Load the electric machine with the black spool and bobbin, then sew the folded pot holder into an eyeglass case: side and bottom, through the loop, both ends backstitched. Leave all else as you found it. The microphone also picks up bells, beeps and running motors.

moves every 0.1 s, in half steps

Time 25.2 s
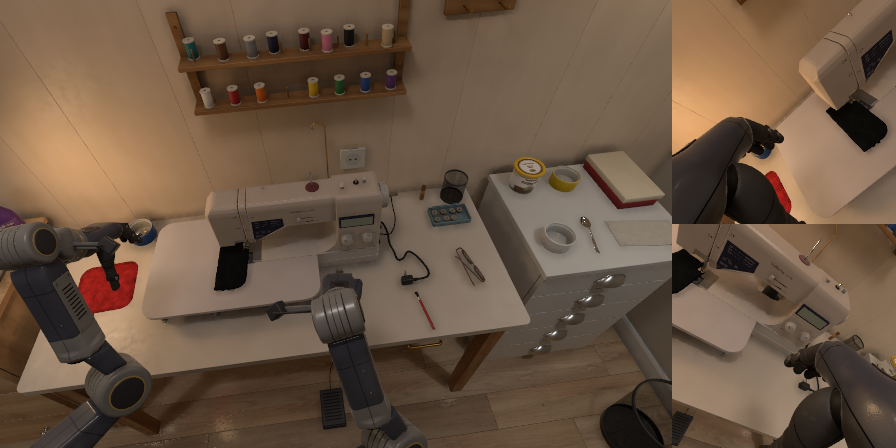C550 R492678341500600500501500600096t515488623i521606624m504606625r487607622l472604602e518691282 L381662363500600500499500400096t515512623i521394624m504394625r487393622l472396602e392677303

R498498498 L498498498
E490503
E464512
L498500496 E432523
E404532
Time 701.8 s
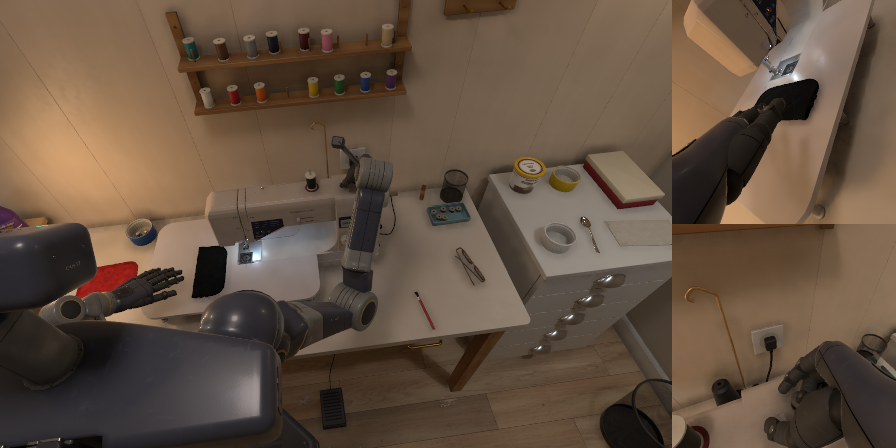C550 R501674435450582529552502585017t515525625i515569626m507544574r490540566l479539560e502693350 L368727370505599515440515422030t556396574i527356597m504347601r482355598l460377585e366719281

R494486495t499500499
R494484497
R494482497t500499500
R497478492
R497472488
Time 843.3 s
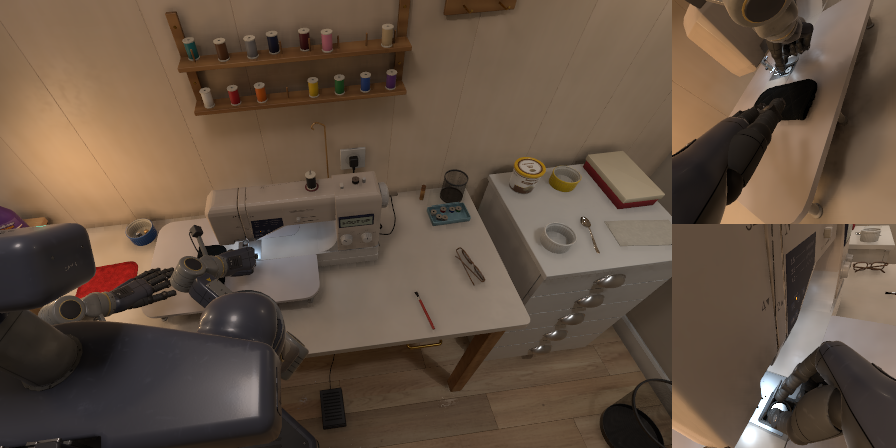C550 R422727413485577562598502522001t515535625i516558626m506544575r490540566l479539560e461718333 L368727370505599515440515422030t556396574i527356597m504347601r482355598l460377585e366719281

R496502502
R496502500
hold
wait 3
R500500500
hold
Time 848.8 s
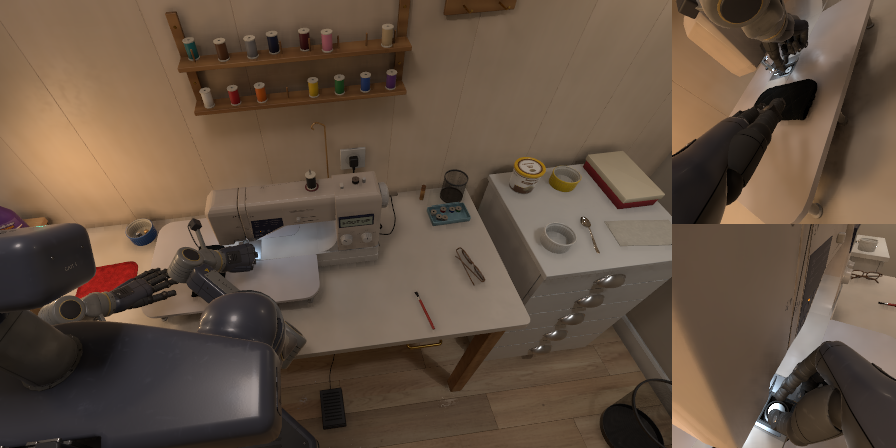C550 R422728413489584553597499522003t515534625i516559626m506544575r490540566l479539560e459716339 L368727370505599515440515422030t556396574i527356597m504347601r482355598l460377585e366719281

hold
R500498500
hold
hold
R500500498
R502502498
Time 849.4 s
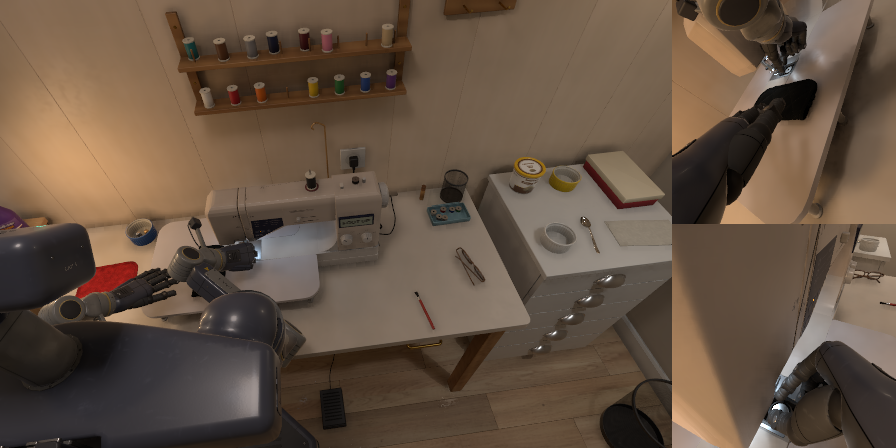C550 R422728414489584553597499522003t515534625i516559626m506544575r490540566l479539560e459716339 L368727370505599515440515422030t556396574i527356597m504347601r482355598l460377585e366719281

R502506498
R502506496
R500506496
R500506498
R500508498
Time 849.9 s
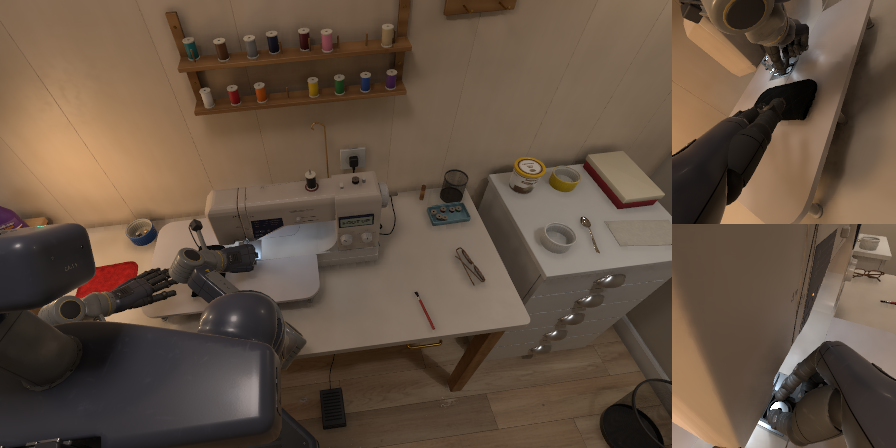C550 R422729414488584553597499522002t515534625i516559626m506544575r490540566l479539560e459716338 L368727370505599515440515422030t556396574i527356597m504347601r482355598l460377585e366719281

R502506498
R502504500
R502502500
hold
hold
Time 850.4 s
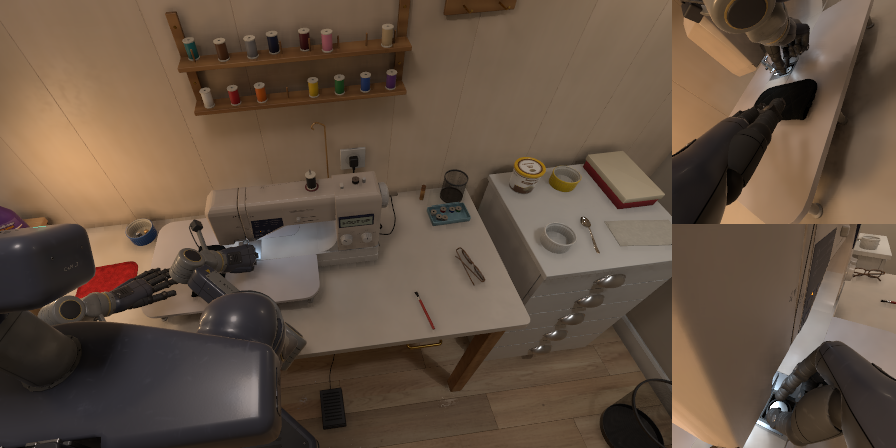C550 R422729413488584553597499523002t516534625i516559626m506544575r490540566l479539560e459716338 L367727370505599515440515422030t556396574i527356597m504347601r482355598l460377585e366719281

R500500500t498500499
hold
Rt498500499
R502502498t498500500
hold
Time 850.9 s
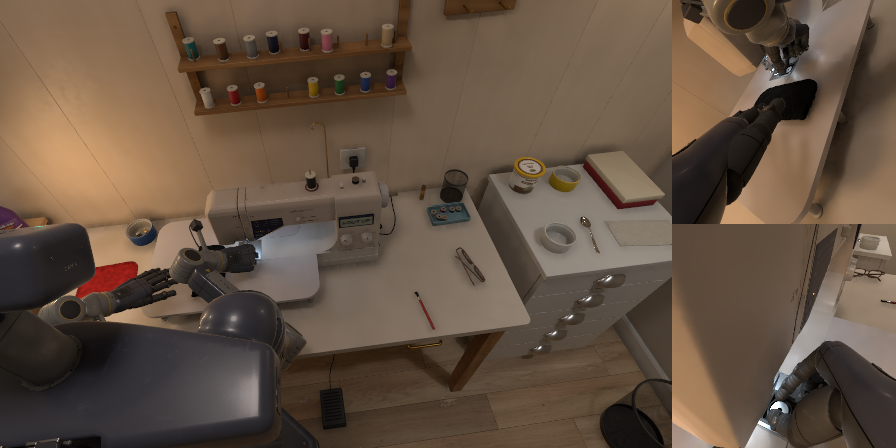C550 R422729414488584553597499522003t516534624i516559626m506544575r490540566l479539560e459716338 L367727370505599515440515422030t556396574i527356597m504347601r482355598l460377585e366719281

hold
R500502498
hold
Rt497500500
hold
R502502498500500504500
R502502498499500508500
hold
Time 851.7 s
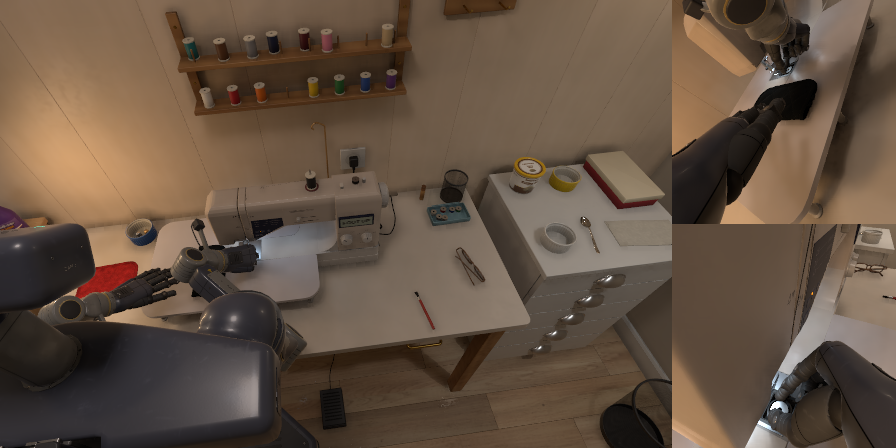C550 R422729414486584553597503522002t515534624i516559626m506544575r490540566l479539560e460717337 L368727370505599515440515422030t556396574i527356597m504347601r482355598l460377585e366719281

hold
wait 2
Rt498500501
hold
Ri499501499
Rt500498500
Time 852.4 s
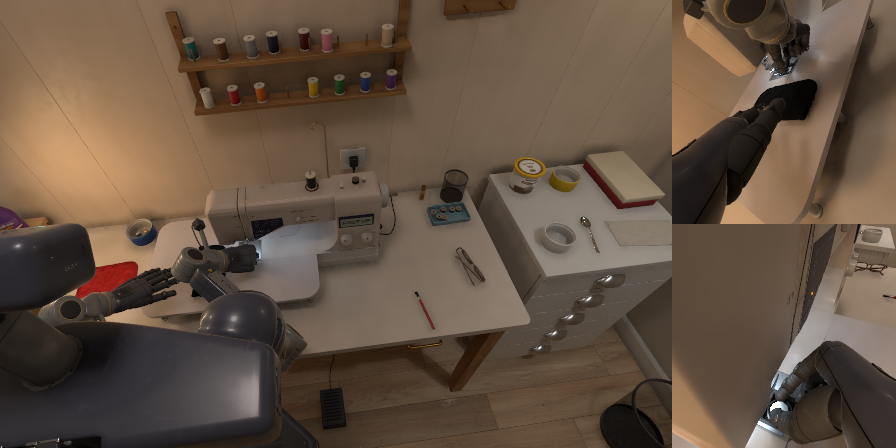C550 R422729414486584553597503522001t513536625i516559625m506544575r490540566l479539560e460717337 L368727370505599515440515422030t556396574i527356597m504347601r482355598l460377585e366719281

hold
hold
Rt501504500i500499501
hold
Rt501505500i500498501
Rt501505500i501496500
